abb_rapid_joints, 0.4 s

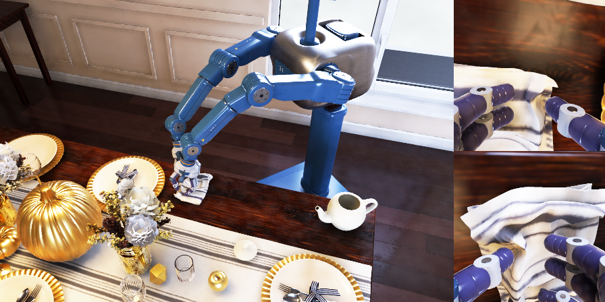R joints 100 -19 44 28 -52 -136, 656 39 37, -2 34 -94, -74 63 24, 27, tips 0 -23 146, 12 21 147, -12 21 147. L joints 106 -13 57 4 -35 148, 712 102 41, 23 -3 -97, 72 -66 20, 27, tips 0 23 146, 12 -21 146, -12 -21 147. Torso joints 704. Camera 1003 1125 1220, -32 -66 -68, -89 46 -2
T_ROB_R: MoveAbsJ [99.8,-19.0,44.4,28.2,-52.1,-136.3], vmax, fine, tool0;
T_ROB_R: g_MoveTo 26.5;
T_ROB_R: Set_thumb [0.0,-22.5,145.5];
T_ROB_R: Set_index [11.5,21.1,146.7];
T_ROB_R: Set_middle [-11.5,21.1,146.7];
T_ROB_L: MoveAbsJ [106.4,-12.8,56.8,4.1,-34.5,147.9], vmax, fine, tool0;
T_ROB_L: g_MoveTo 26.8;
T_ROB_L: Set_thumb [0.0,22.7,145.7];
T_ROB_L: Set_index [11.5,-21.0,146.4];
T_ROB_L: Set_middle [-11.5,-21.4,146.8];
Set_torso [704.1];

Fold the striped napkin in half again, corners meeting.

T_ROB_R: MoveAbsJ [106.8,-18.6,50.7,31.0,-53.4,-138.2], vmax, fine, tool0;
T_ROB_R: g_MoveTo 26.8;
T_ROB_R: Set_thumb [0.0,-22.7,145.6];
T_ROB_R: Set_index [11.5,21.0,146.8];
T_ROB_R: Set_middle [-11.5,21.0,146.5];
T_ROB_L: MoveAbsJ [112.4,-12.7,61.5,6.2,-36.1,146.0], vmax, fine, tool0;
T_ROB_L: g_MoveTo 27.3;
T_ROB_L: Set_thumb [0.0,22.9,145.4];
T_ROB_L: Set_index [11.5,-21.5,146.3];
T_ROB_L: Set_middle [-11.5,-21.8,146.2];
